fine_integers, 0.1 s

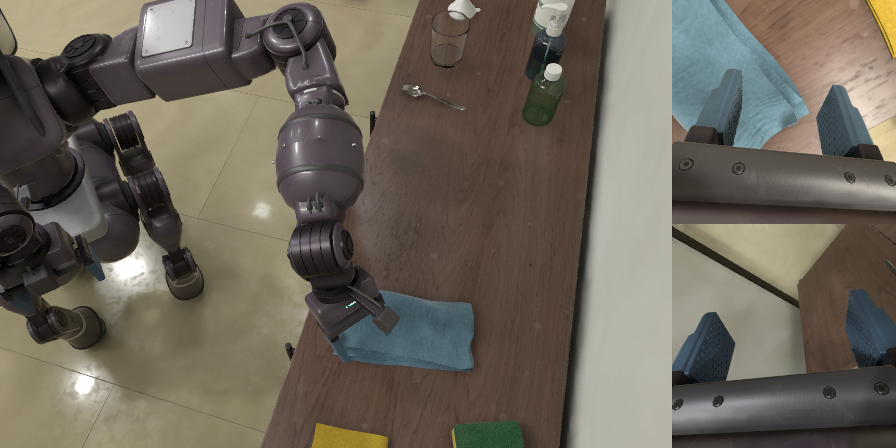R 587 75 956, 0 0 -100, 0 100 0, 94. L 842 431 871, 48 7 -87, 10 -100 -3, 63. Camera 1108 295 1691, -48 20 -85, 47 88 -5
58743,7491,95566,31,31404,44,9400,84179,43147,87133,-29899,-1327,-7750,6331

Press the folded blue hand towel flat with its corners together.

58742,7488,95558,29,31406,42,9400,84700,43168,86651,-30460,1159,-7427,4002
